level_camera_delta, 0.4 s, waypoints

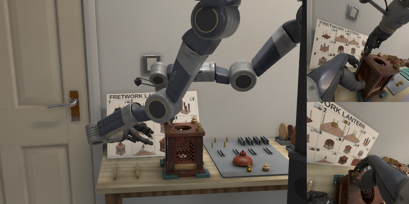R 48 395 1462, 0 100 0, 42 0 91, 18, tips 15 30 124, 24 63 125, 6 62 125, -10 43 56, -22 41 51. L -27 437 1368, 86 49 14, 3 22 -98, 51, tips 15 -14 125, 24 -80 126, 6 -80 126, -10 -40 66, -21 -39 59. Base. Camera 581, -1 21 98, 100 3 0

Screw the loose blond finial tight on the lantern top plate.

R501499500500523500485t503520493i498489496m500490496r500500500l500500500 L500500500500500500501t500500500i500500500m500500500r500500500l500500500 B500500500
